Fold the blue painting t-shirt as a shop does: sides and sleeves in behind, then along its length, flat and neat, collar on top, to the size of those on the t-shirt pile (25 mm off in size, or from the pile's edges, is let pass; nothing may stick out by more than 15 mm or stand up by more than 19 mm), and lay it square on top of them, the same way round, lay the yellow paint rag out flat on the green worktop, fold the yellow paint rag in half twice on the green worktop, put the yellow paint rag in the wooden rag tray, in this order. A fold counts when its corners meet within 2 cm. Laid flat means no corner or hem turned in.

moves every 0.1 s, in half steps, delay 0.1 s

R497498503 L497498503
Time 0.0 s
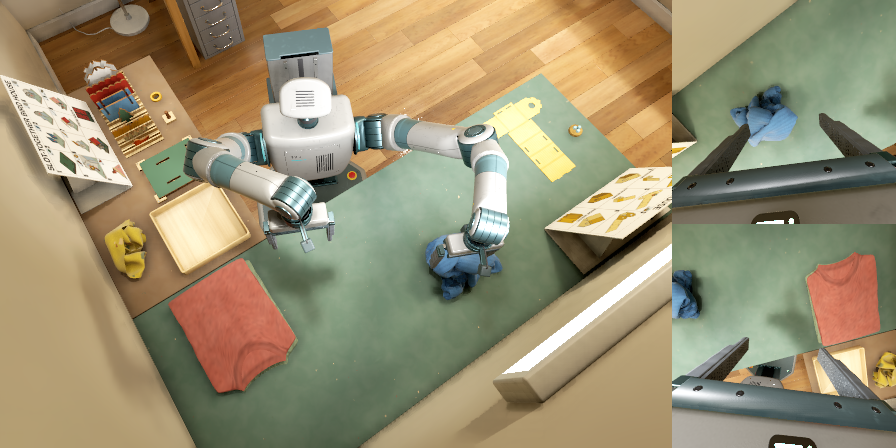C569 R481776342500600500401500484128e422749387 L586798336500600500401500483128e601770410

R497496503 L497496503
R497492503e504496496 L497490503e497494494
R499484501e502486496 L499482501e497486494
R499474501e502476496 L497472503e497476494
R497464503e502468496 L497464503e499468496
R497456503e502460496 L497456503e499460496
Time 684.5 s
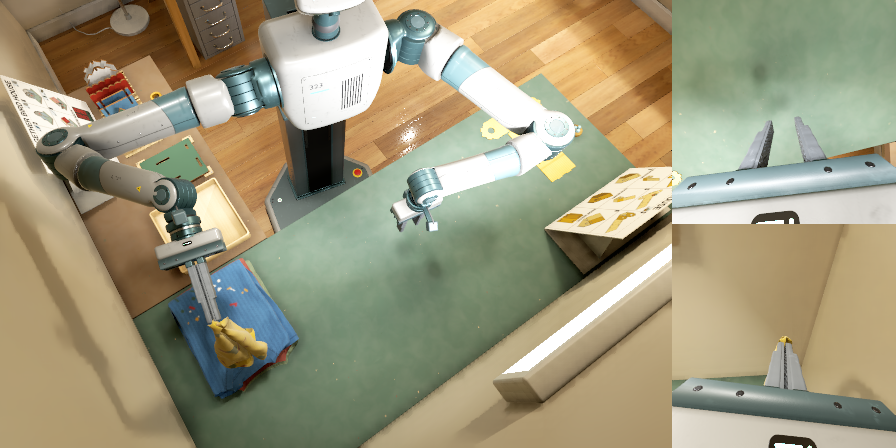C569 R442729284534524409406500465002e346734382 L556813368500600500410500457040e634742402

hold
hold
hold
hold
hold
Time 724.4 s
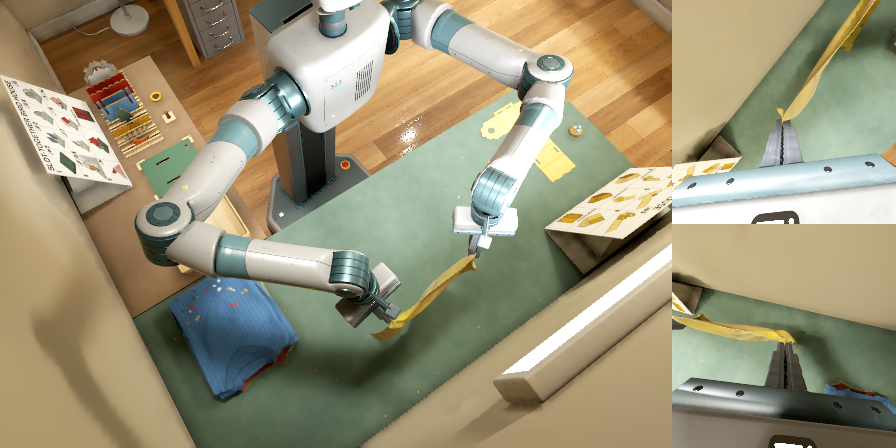C569 R533758291537592486427520434002e425696321 L587766331512598481401514510002e621711418

hold
hold
hold
hold
hold
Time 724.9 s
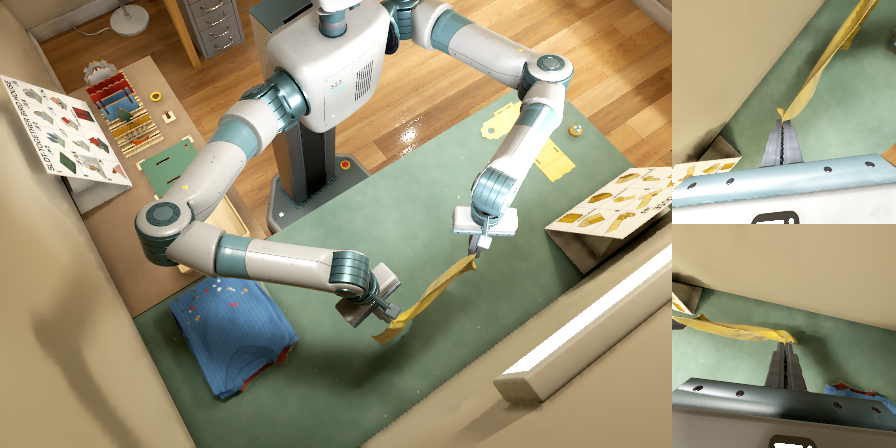C569 R533758291537592486427520434002e425696321 L587766331512598481401514510002e621711418

hold
hold
hold
hold
R500498506499496501500
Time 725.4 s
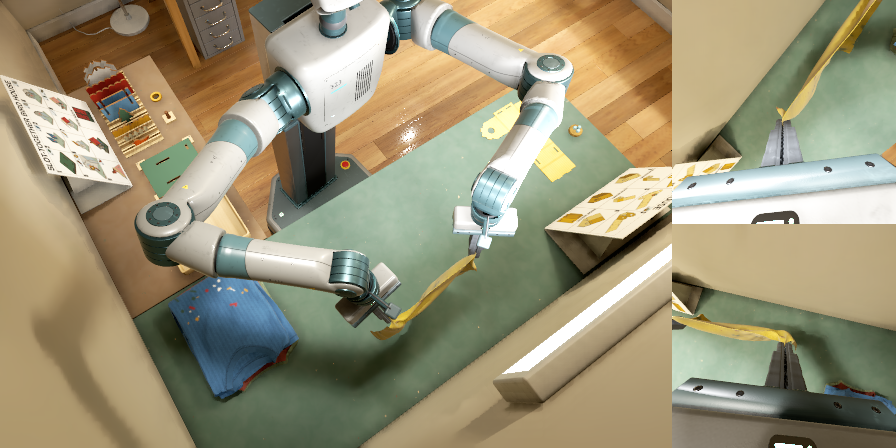C569 R533758291537592486427520434002e425696321 L587766331512598481401514510002e621711418

R501498504500494503500
R501500504498486507500 L501498501500502500500
R500502503500480511500e526504490 L503498500501504501500
R500506503498472515500 L504498499504504502500
R501508501498464518500 L504498499504504502500
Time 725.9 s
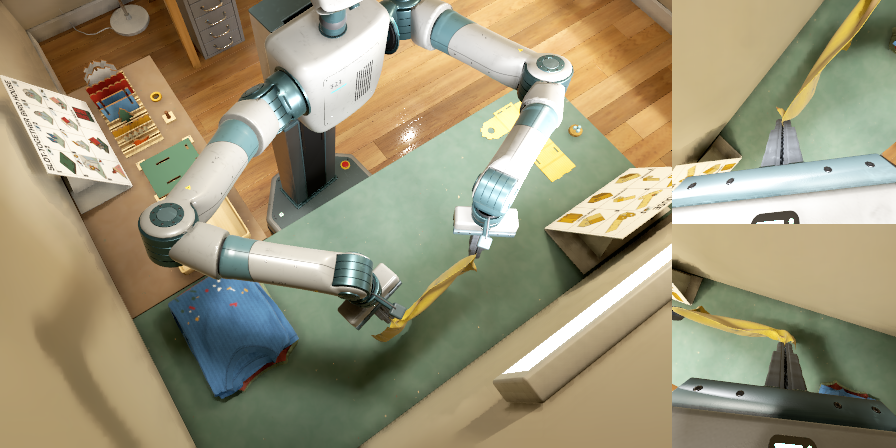C569 R533759291533594490434515426002e428696320 L588766331511598482401513511002e620711418

R501510501499460520500 L503498497504504502500
R499508501499460523500 L504496499
R499506501498460521500 L504496499504504502500
R497506503498458521500 L506496497504504502500
R497506503498458521500 L504496496504506502500
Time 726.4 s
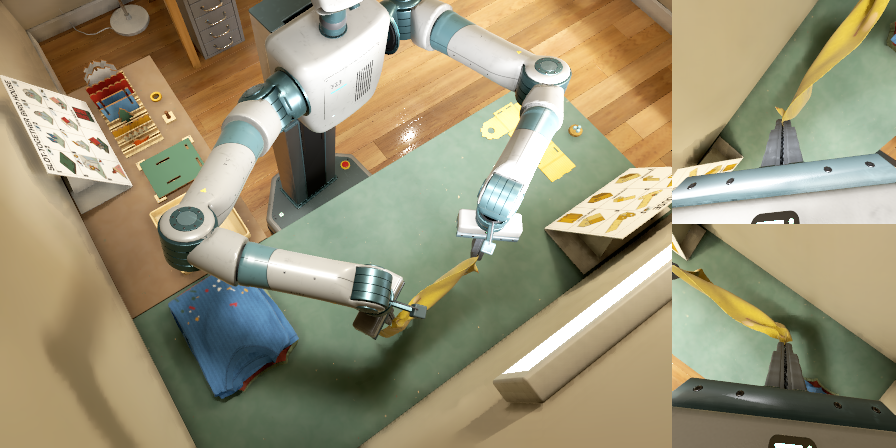C569 R533761291520598497457506410002e437694318 L589766330509598485402511514002e619711416

R499506501498458521500 L504496496
R497508500498460521500 L503496497503504500500
R497508500498460521500 L504496499504504502500
R497506500498460521500e555504492 L504496499504504502500
R499504499498464521500 L503498500504504502500
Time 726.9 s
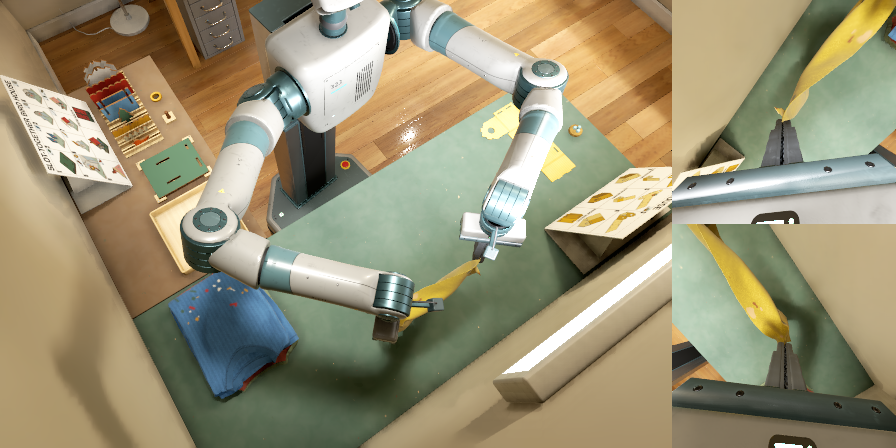C569 R532763290505600500486501401002e448693317 L590765328508599488402510518002e617711415

R499504499499470517500 L503498500
R499502499498476513500 L503498500501504501500
R499502501500482508500
R498502504498488507500
hold
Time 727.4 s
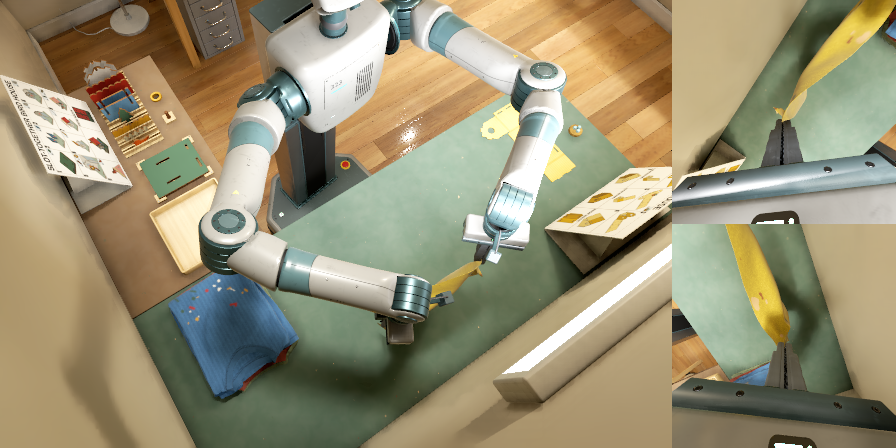C569 R532764289495600500504500400002e454693317 L590765327507599489402509520002e616711414

hold
R500498503500498500500
hold
hold
hold
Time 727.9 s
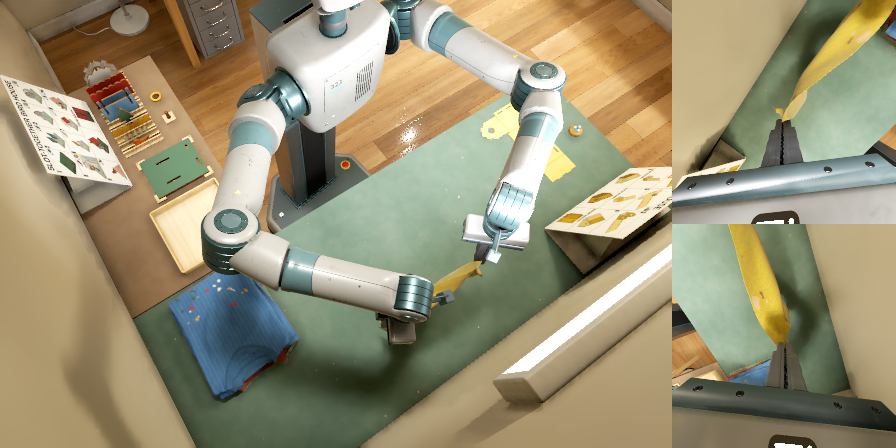C569 R532764289494600500505500400002e454693317 L590765327507599489402509520002e616711414

hold
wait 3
L500500503
R500508506e507516499 L500508503e493518493
R500524506e507532499 L500524503e493534493
R501544504e507550499 L498544504e493550493
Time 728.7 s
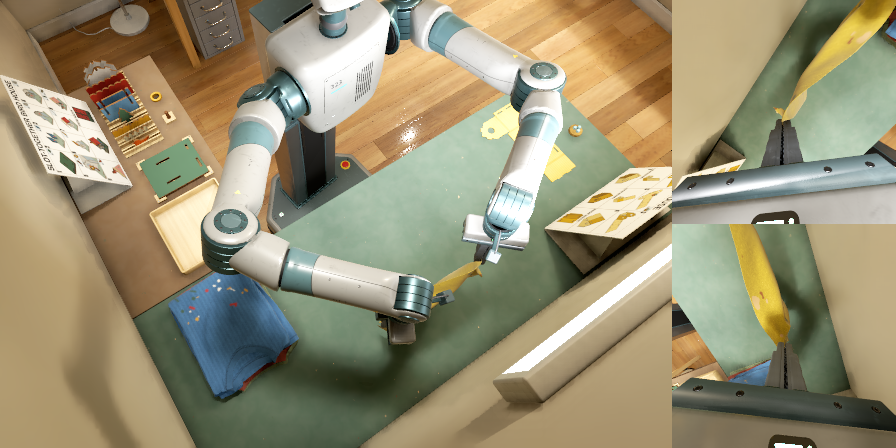C569 R532765289495600500505500400002e454695317 L590766327507599489402509520002e616714414

R501556501e507560496 L500558503e495560494
R500566503e507564496 L500566503e497566494
R500562503e506562497 L501562504e497566494
R498556504e506560497 L500556506500500500500e496562496
R498546504e507556499 L500548506e495556494
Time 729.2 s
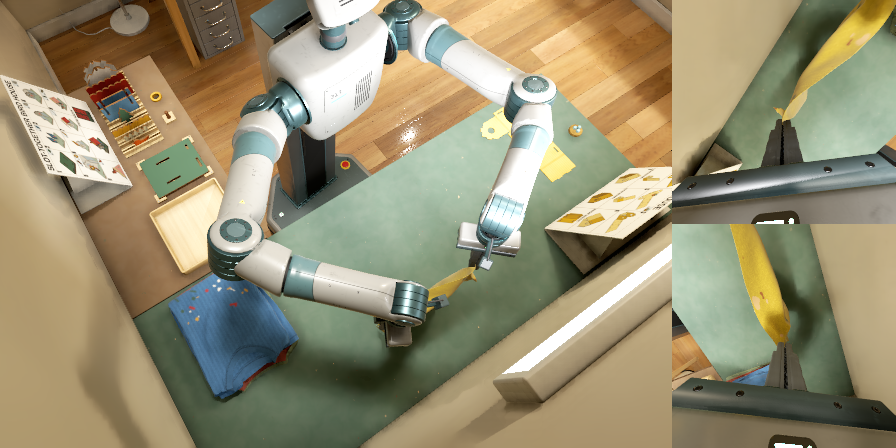C569 R532778289494600500505500400002e454707317 L590779327507599489402509520002e616726414

R498534504e507550502 L500536506e492548494
R500518503
hold
R501498504
hold
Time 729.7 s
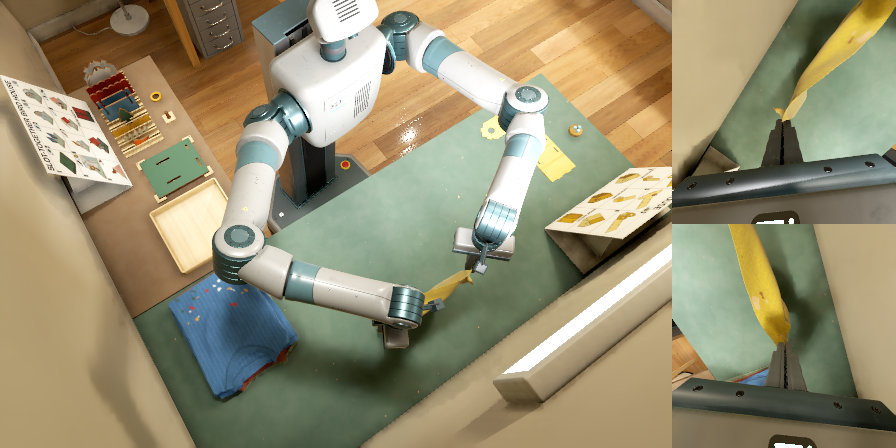C569 R532784289495600500505500400002e454713317 L590785327507599489402509520002e616732414

L500500503
hold
hold
hold
hold
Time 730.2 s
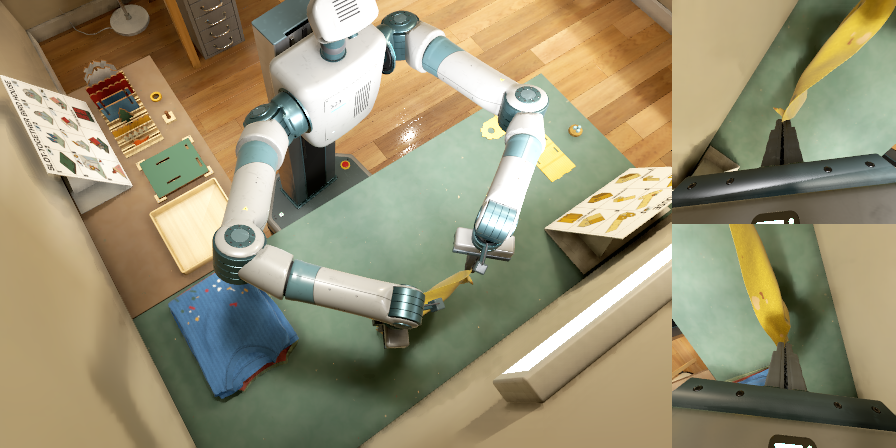C569 R532784289494600500505500400002e454713317 L590785327507599489402509520002e616732414

hold
hold
hold
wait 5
R507498493500500497500 L507498493499498501500
R513498482500498494500 L513500482497494503500
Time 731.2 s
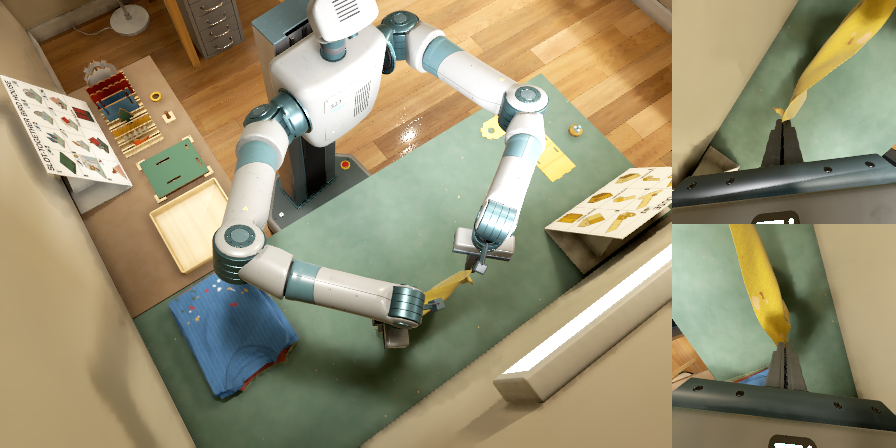C569 R532784289495600500505500400002e455713317 L590785327507599489402509520002e615732413

R518500475500498492500 L516500474493492504500
R518500472499498490500 L517498471493490504500
R518498472499498490500 L518496472493490504500
R519496474499496490500 L518498475493490504500
R518500478499496490500 L516500479491490503500
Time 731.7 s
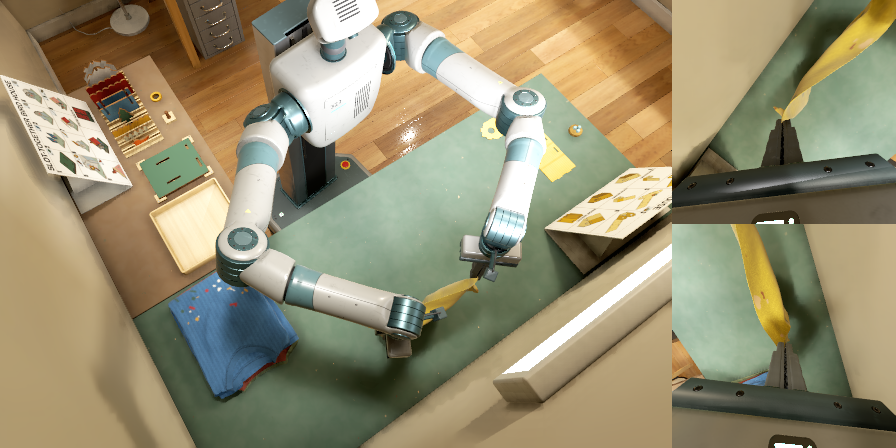C569 R535785283501600500507500400002e456715316 L594785321504599486401506513002e614733412

R515504486500496492500 L512504486491492503500
R504510499500500494500 L504510499496494501500
R495516513500504500500 L497516511501498499500
R486522526 L488524525506502497500
R483526535498506504500 L483528535507502496500
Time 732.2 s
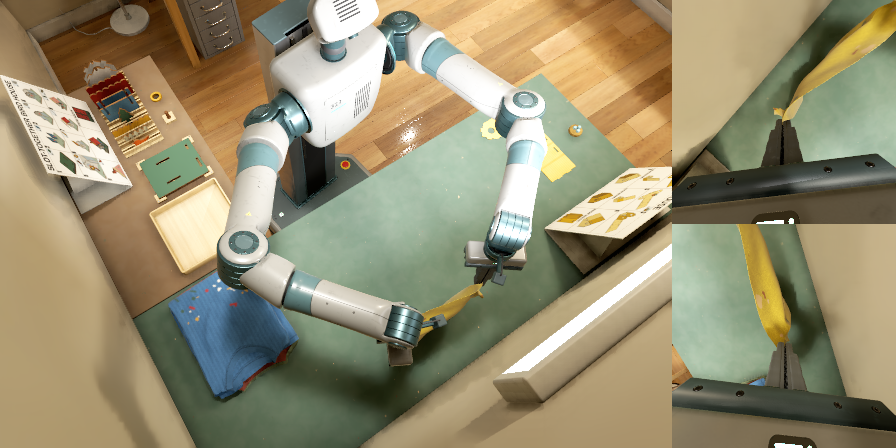C569 R537787282504600500507500400002e455717315 L595788319505599484401506509002e615735412

R480528540500506506500 L482532542509502497500
R480530543 L480532543507502499500
R479532545501506504500 L480534546507504499500
R477536546501506504500e489494502 L477536546506504497500
R474542549503506503500 L474540549507504496500
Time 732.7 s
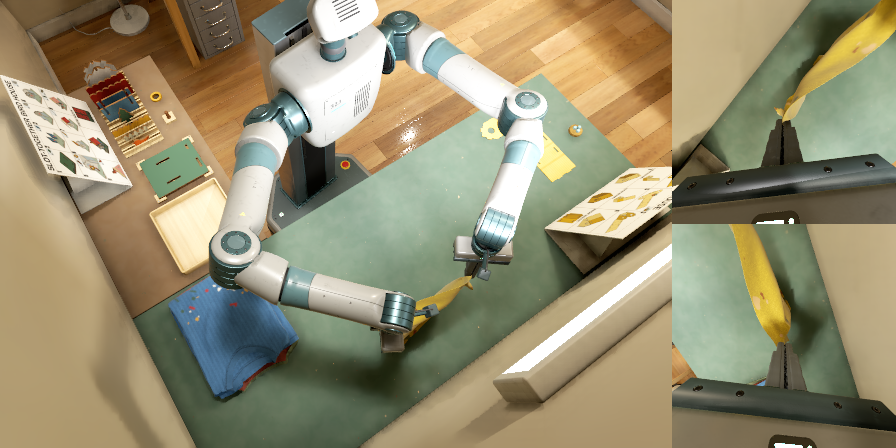C569 R533794290501600500503500400002e450717316 L591795327506599488401508511002e618738414

R473546553504506502500 L473544553
R471552554 L471552557506502497500
R471554557506506500500e480508499 L470556558506502497500
R470558558506506500500e484500501 L468558557506502497500
R470558558506506500500 L468558557506502497500
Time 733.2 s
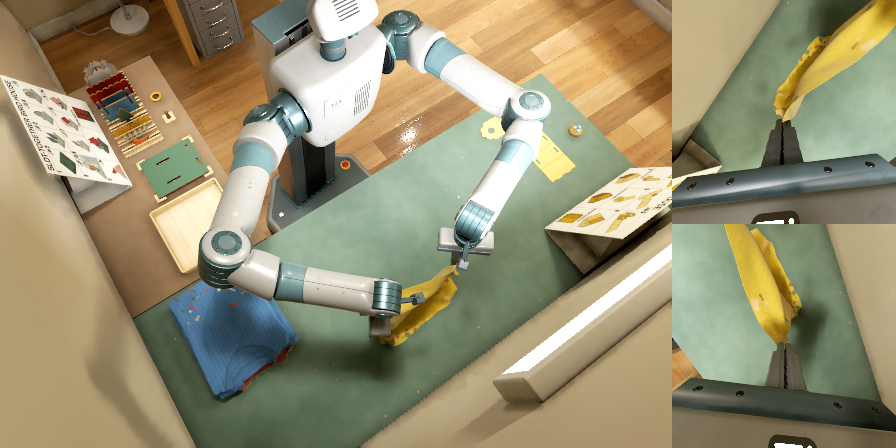C569 R527805300500600502498502400002e445717316 L585806338509599492401510513002e623743417

R470558561506506500500 L468560557506502497500
R470556561506506500500 L468558557504502496500
R470556558506506500500e492504500 L470558558504502496500
R471556554506504500500 L470556561
R471556554504504499500e496504498 L471556560506502497500
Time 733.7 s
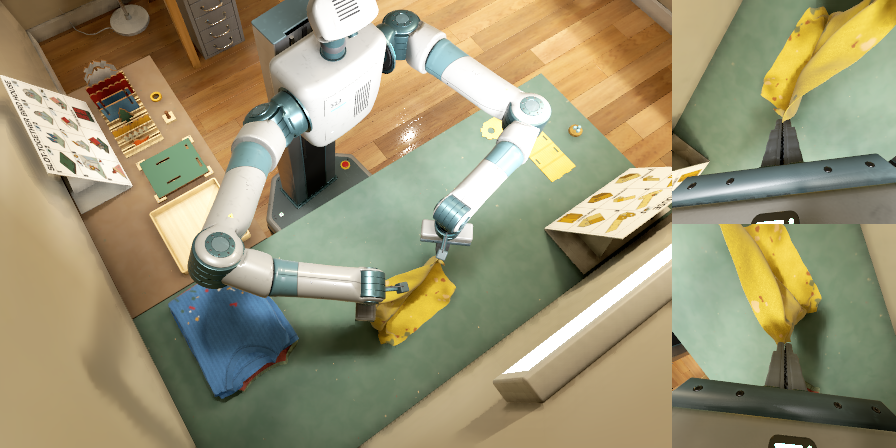C569 R520818312500600506494506400002e441718316 L578819350512599495402513515002e625749419

R470558556504506499500 L470556558
R467560558506506500500 L467558555504502499500
R465562557507506499500e499516496 L467558553501502499500
R468560557507506499500e506508497 L468558554500502497500
R468560557507506499500 L471558557
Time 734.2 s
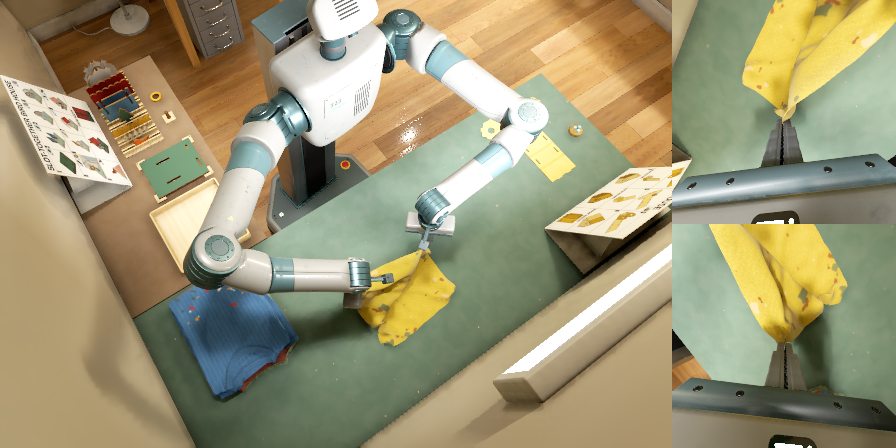C569 R514832324501599510490510401002e440721315 L572832362514599498402514516002e626756419

R470558556506506500500 L471556557
R468558554506506500500 L470558556501502499500
R468558554506506500500e506524492 L470558556500502497500
R470556556506506497500e519512494 L470560556
R471554554507506499500 L473556553
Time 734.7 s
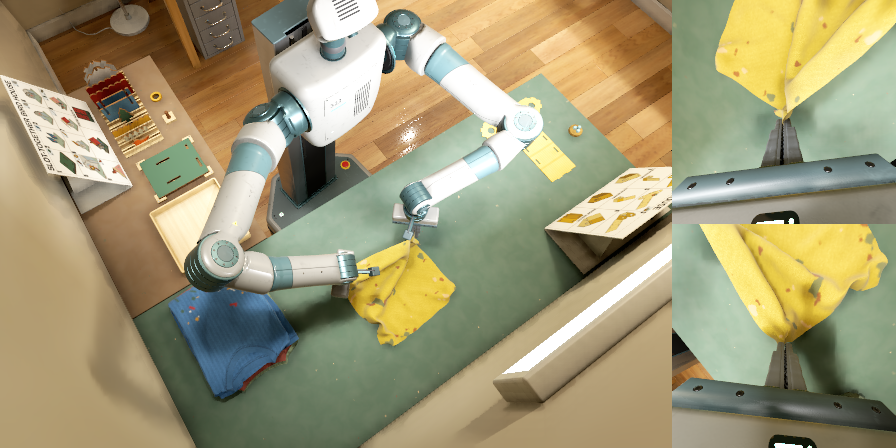C569 R507845335502599514485514402002e441725314 L565845373516599497403516517002e626764419

R476548550 L473550550501502499500
R479542545504504499500 L477542543
R482534536501504499500 L479536536
R485526531501504499500 L482528530
R486522526500504500500 L483524529
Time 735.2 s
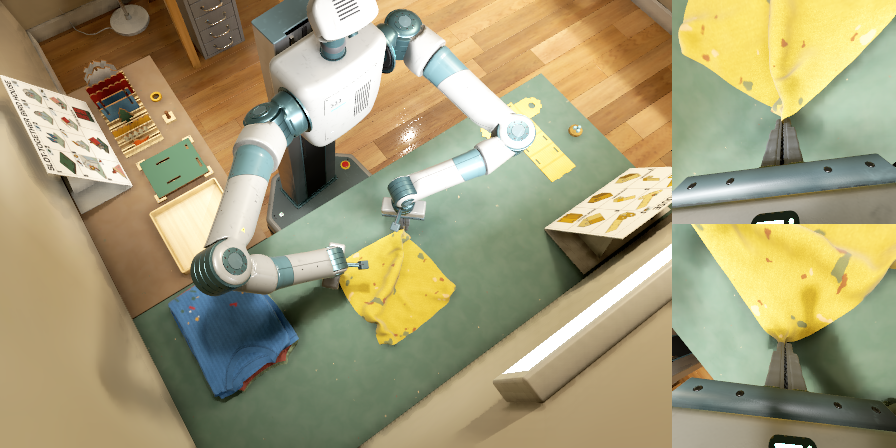C569 R502855344504598517482517403002e443729312 L560855382517599497403517518002e624771419

R486518526 L486520526
R486518526500502500500 L486518524
R485516525500504500500 L486518524499500499500
R486516524 L486518524
R489510518 L489512518
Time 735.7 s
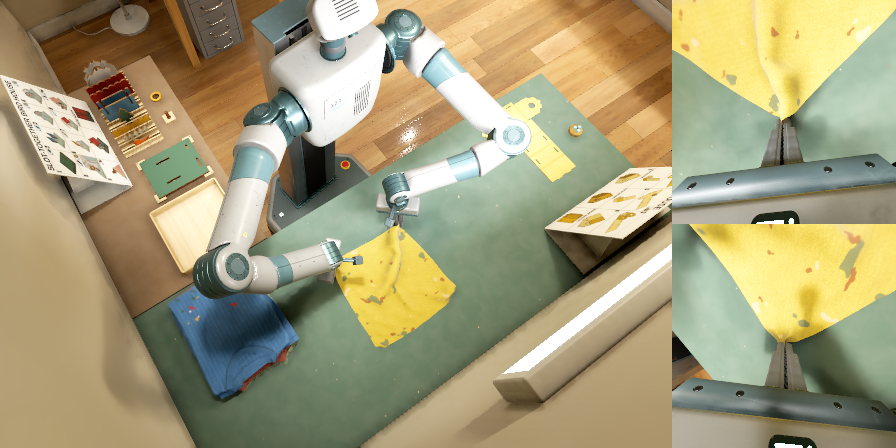C569 R499859349504598517480517404002e443733311 L557860387517599497403517518002e623775418

hold
hold
hold
hold
hold
R499500501
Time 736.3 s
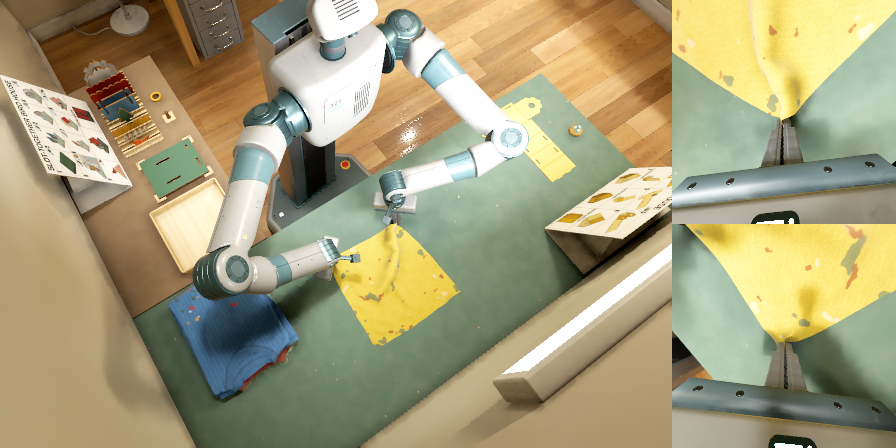C569 R498860351504598517479517404002e443734311 L556861389517598497403517518002e622776418

hold
R499500501
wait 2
B496501500
B484505500
B470511501
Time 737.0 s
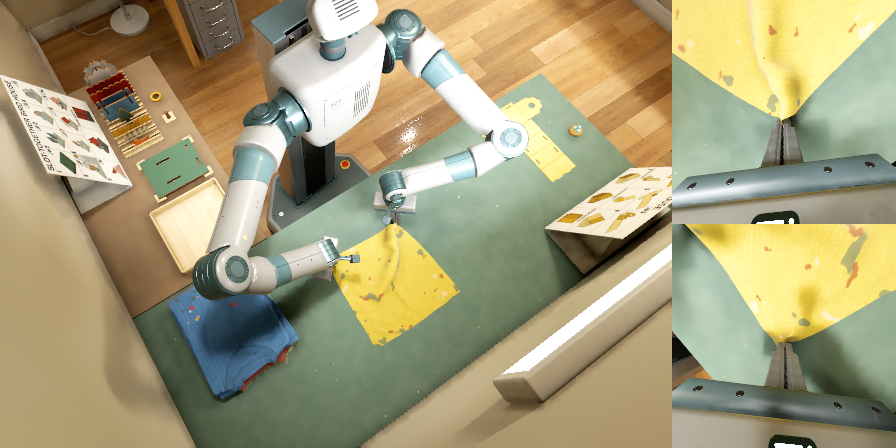C569 R497861352504598518479518404002e441734314 L555861390517599498403517518002e621776421

B462514501
B462513500
B472509500
hold
hold
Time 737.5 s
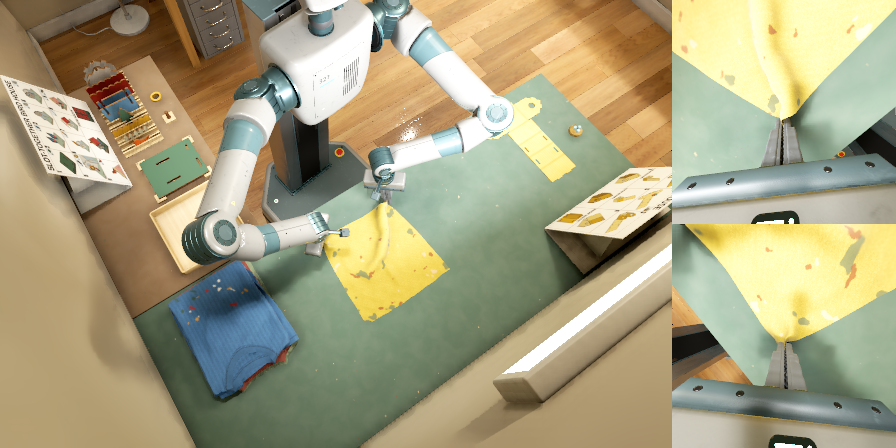C569 R490860370504599516480517404002e436734329 L548860408517598496403518518002e615776436

hold
hold
hold
hold
hold
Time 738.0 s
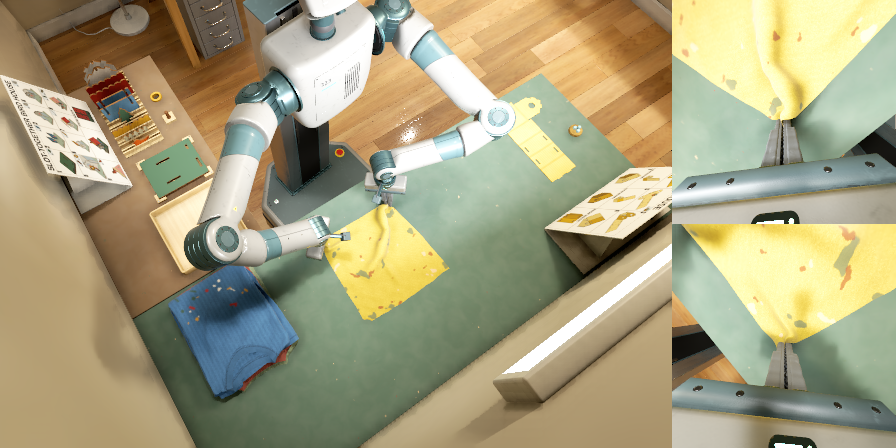C569 R491860368504598517480517404002e436734328 L549861406517598497403517517002e615776436

hold
hold
hold
hold
hold
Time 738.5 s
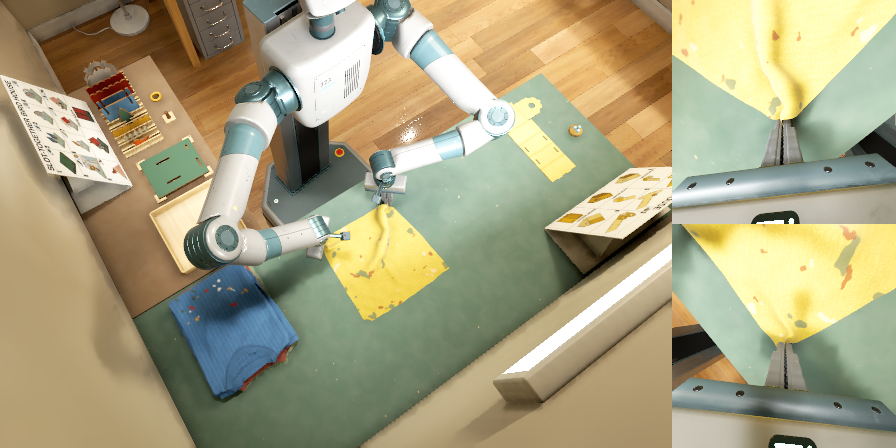C569 R491861368504598517480518404002e436734328 L549861406517598497403517517002e615776436

R497498503e507494502 L503498506
R494498500e511488500 L504498507
R492498500e513482502 L505498509
R492498500500500500515 L507498510500500500514
R491500503500500500507e510490502 L504500510500500500507
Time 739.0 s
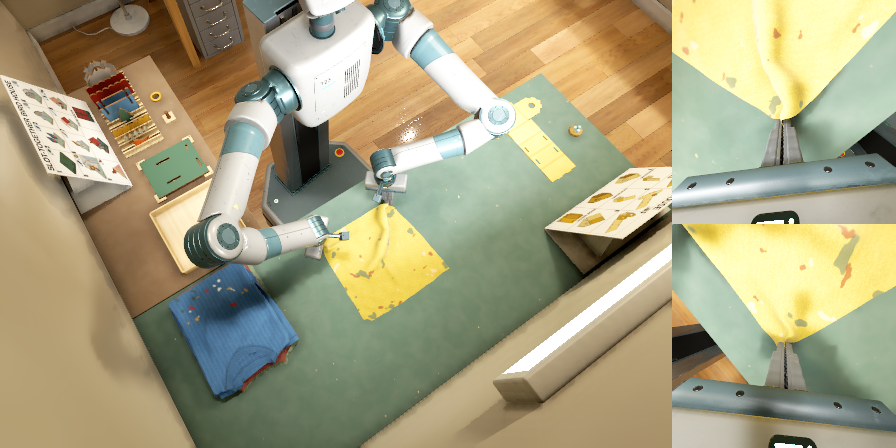C569 R490861367504598517480518404002e437732329 L550861407517599497403517517016e616776436

R494498503500500500514 L504498507
R496498504 L503498506500500500509
R496498504500500500512 L504500507500500500517
L503498509
R496498504 L501498510
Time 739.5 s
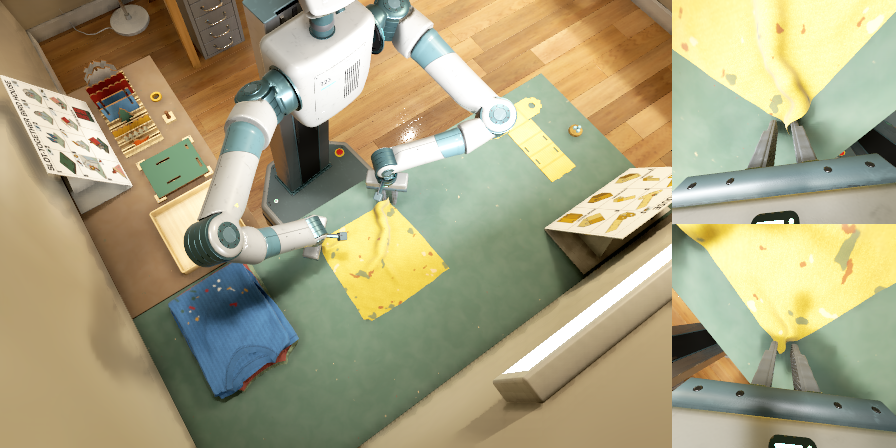C569 R489861367504598517480518404024e437731329 L551861408517599497403517518025e617776437

R488494505 L502494517
R480488505499500501504 L505492526500500500503
R474484508 L506488530
R471484510 L506488533
R471486510500500500500 L506486533
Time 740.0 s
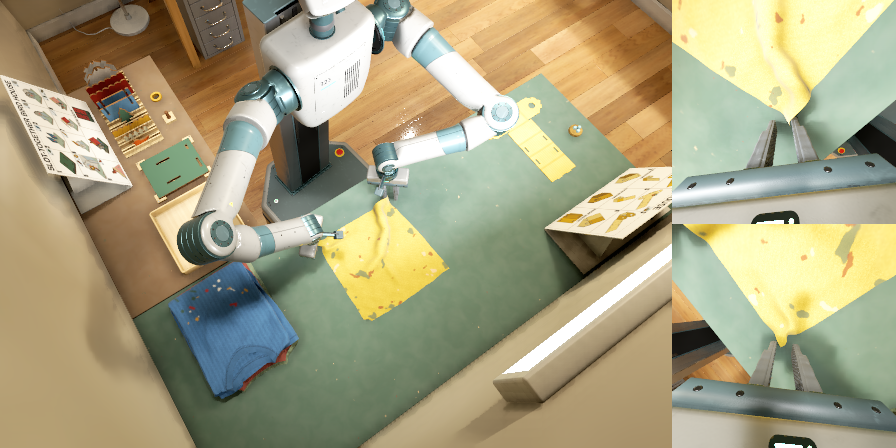C569 R485859368504598517480517404028e432730330 L551859412517599497403517518028e619775439

R474484508500500500505 L509484530500498500506
R483470499497500500500 L513468520500492503500
R490452490493500501503 L518452508500484506503
R498438483491500503500 L521438499500478508500
R499434482490500504504 L523434498501474510503
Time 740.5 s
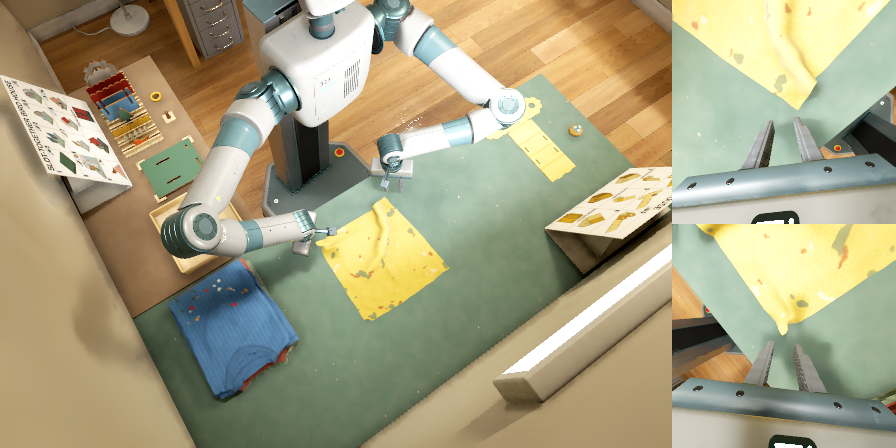C569 R482851367504599514480515403036e425724333 L554852416514599498402515510037e624771443

R502436479490500504500 L523432498501474510500
R505436479490500504500 L523434495501474510500
R508436473491500503500 L526436484500472508500
R514436468493500504500e495452524 L529436470498468507500
R517436462494500503500 L530436459498466504500
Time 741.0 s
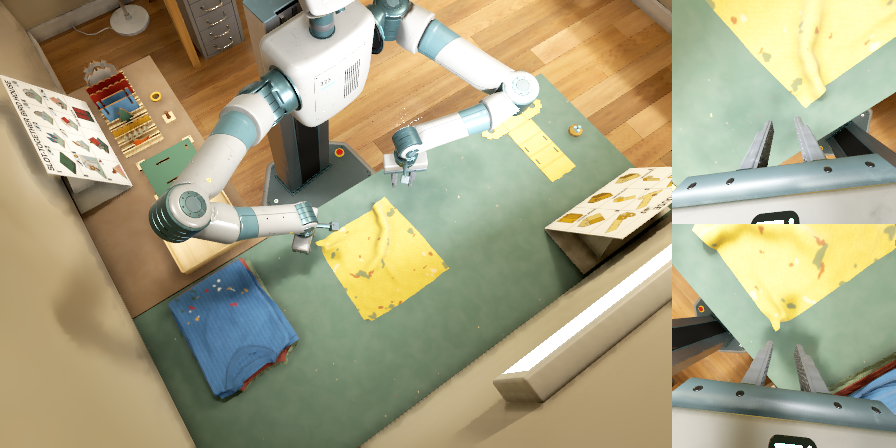C569 R483838361502600508479508403040e422712339 L560838413508600500401508490040e630762450

R518436461494500503500 L530434453498466504500
R520434460493500501500 L529432451497466506500
R520432457 L527432453497466506500
R520430460493500501500 L527432456497466506500
R517432460 L527432456497466506500
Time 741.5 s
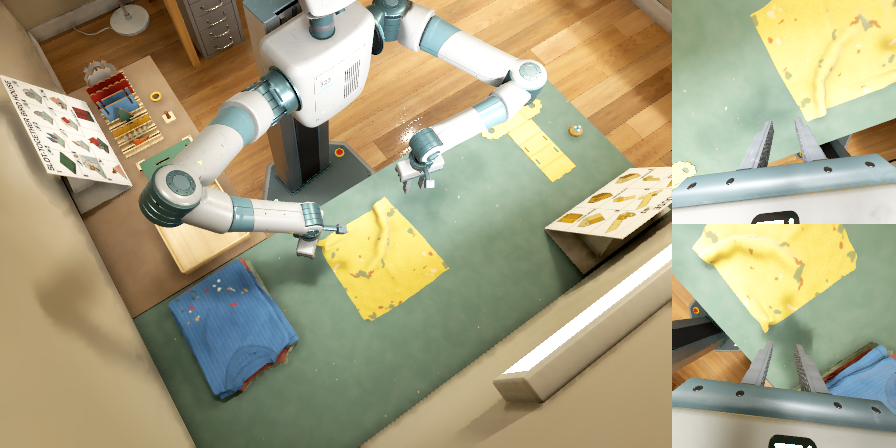C569 R487824352501600503479503402040e420703344 L566824402504600501407504464040e631754452

R517434460494500503500 L530434456497464506500
R517436462494500503500 L528438457498466504500
R514454474496500501500 L522456471498476504500
hold
hold
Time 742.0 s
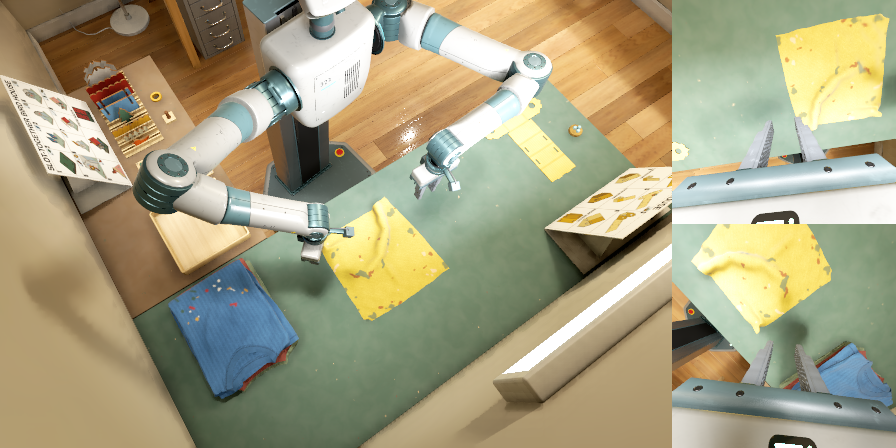C569 R490813345500600500479500402040e419698348 L571813394500600500416500446040e632748453

hold
hold
hold
hold
L499500501
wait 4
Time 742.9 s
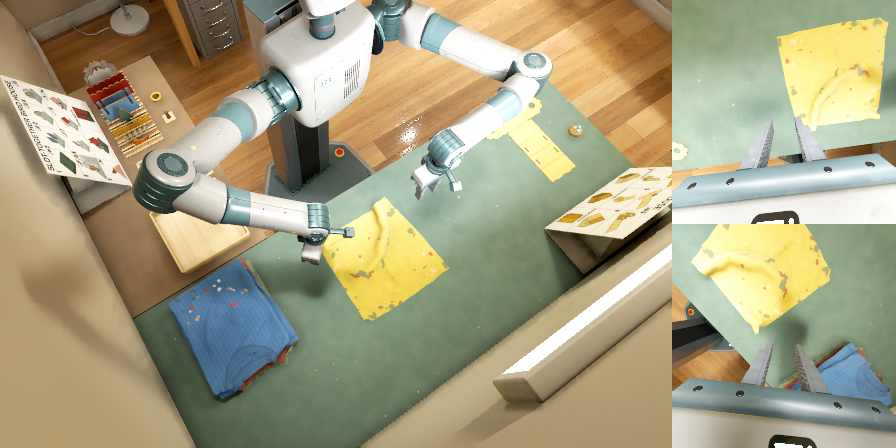C569 R490813344500600500479500402040e419698348 L571813394500600500416500446040e632748453

hold
R499496501
R497494497499502499500
R493492493
R489492488497504497500
R485490484497504497500
R482488478497506497500e477502508
R480486475497506497500
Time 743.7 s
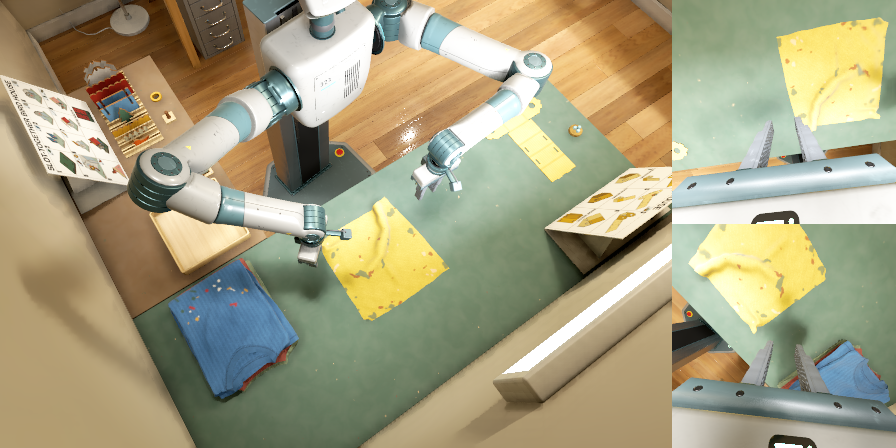C569 R488811342502600499477499403040e414699349 L571813394500600500416500446040e632748453

R476486471496508496500
R473486468496508496500
R469486466496508496500e457512515
R466484466496508496500
R463486466496510493500
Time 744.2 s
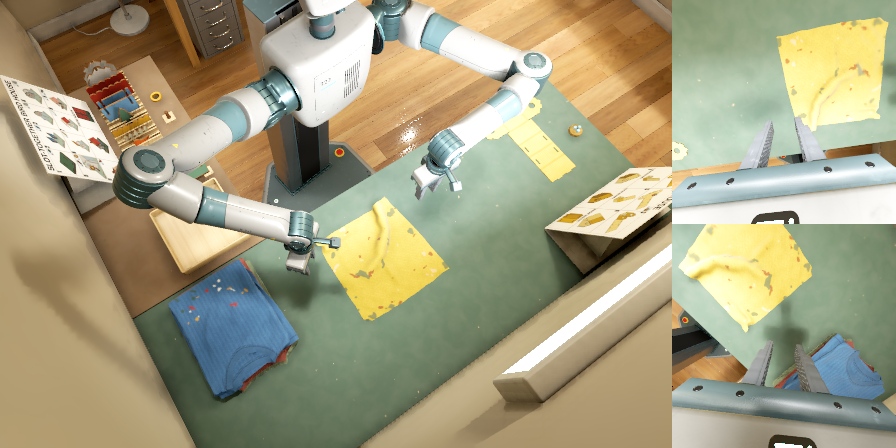C569 R482809335505600497471498404040e404702353 L571813394500600500416500446040e632749453

R462488465496510493500e444524516
R459490465497510491500
R457492466497508491500
R459496467499510490500
R460500469499508490500
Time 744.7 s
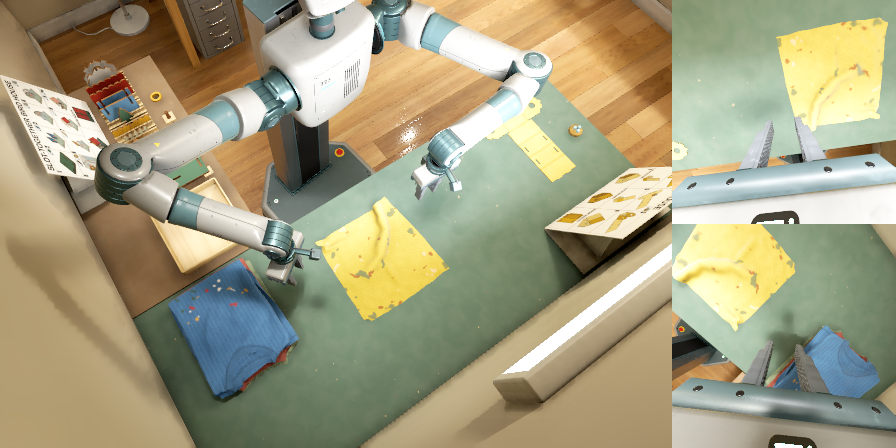C569 R474807326511599494465499406040e390710357 L571813394500600500416500446040e632748453

R463506472500508489500
R464510473502506490500
R470514476503504489500e457562510
R475518479503504489500e460570504
R484524482503502489500e463582502
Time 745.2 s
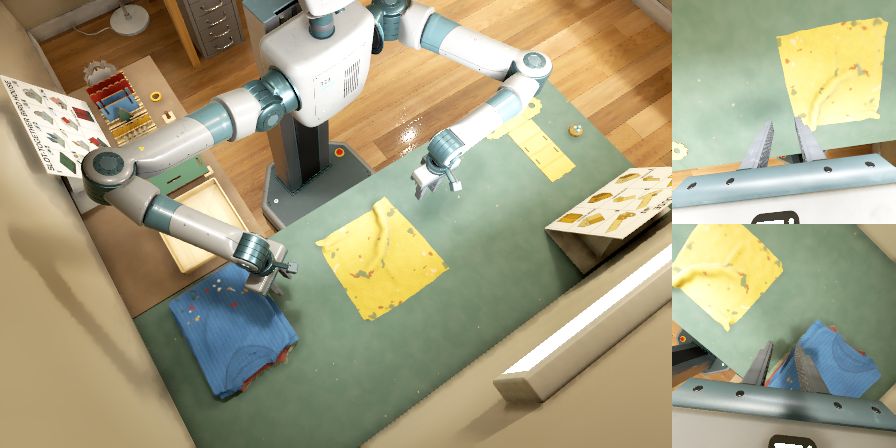C569 R466809320520598495460504408040e378723361 L571813394500600500416500446040e632749453

R491528484503500489500e470586498
R499534490505496487500e478590494
R509534492506494486500e485592490
R519536494506492486500e493596484
R528538495505490487500e502598479
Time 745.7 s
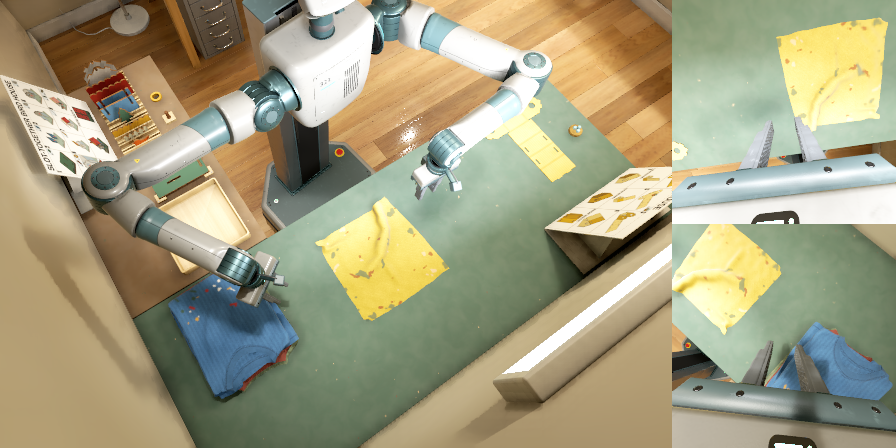C569 R465816316530595499462511408040e373740360 L571813394500600500416500446040e632749453

R538538497505488487500
R545536499505484490500
R554534502505482490500
R562532502503480492500e541590462 Le497502500
R569528504503478492500
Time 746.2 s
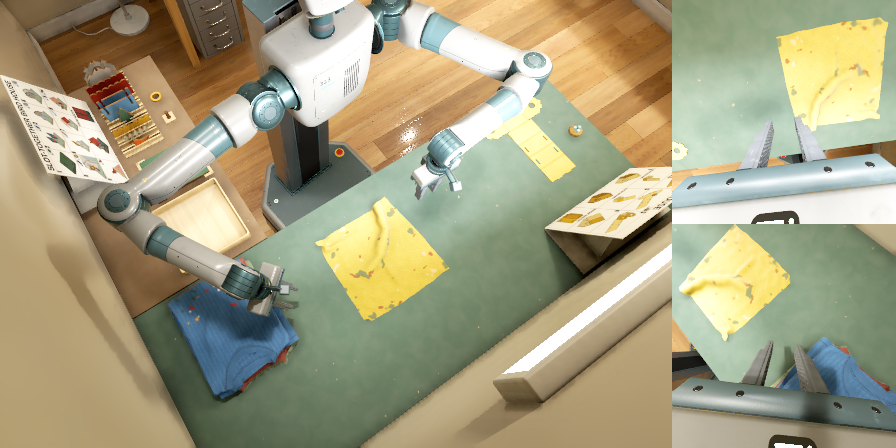C569 R474824315538592507474518405040e377759354 L571813394500600500416500446040e632748453

R578522504502476493500e563568453
R588518506499472493500e568558450
R586512507497472494500e572544452
R586508510496472496500e575538452
R585502509496472498500e579528453
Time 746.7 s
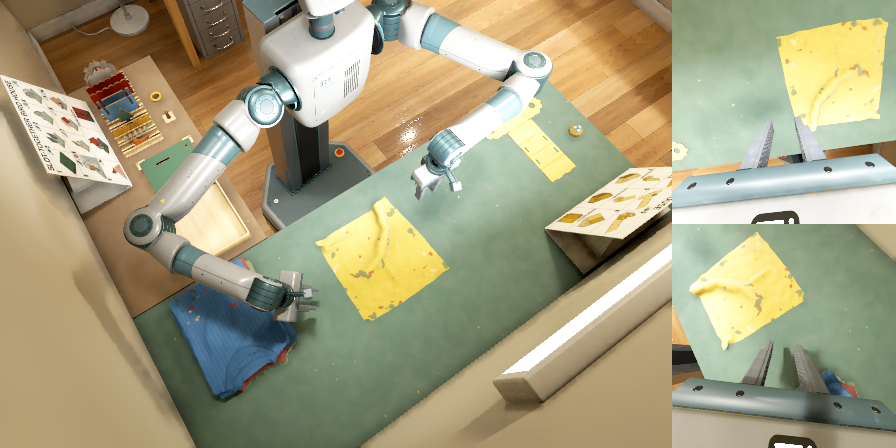C569 R491829316540590515493520402040e391771345 L571813394500600500416500446040e632748453

R585498509494472500500e582520453
R580494507493472501500e584512455
R579492508491470503500e585506456
R572490507490470507500e588498459
R568488505488470508500e590490462
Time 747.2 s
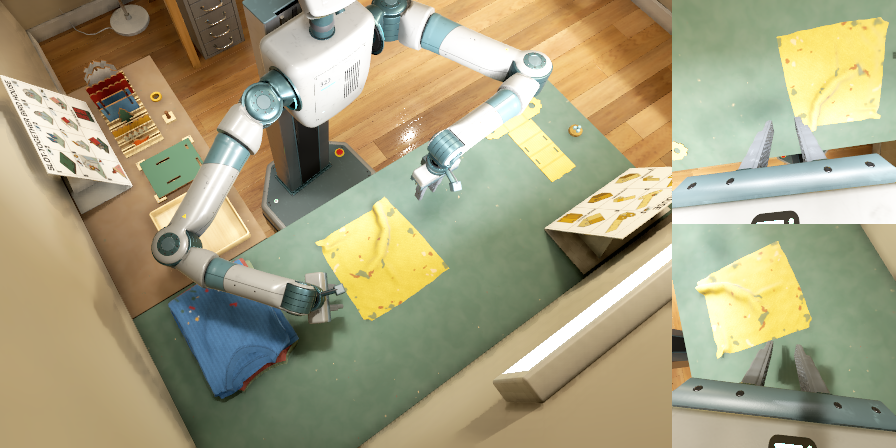C569 R509829317536591520514515402040e408773335 L571813394500600500416500446040e632748453

R559490502487472512500e590484465
R554490499485472514500e587480468
R548486496484474515500
R543482496485476516500e583472475
R538480494485478516500
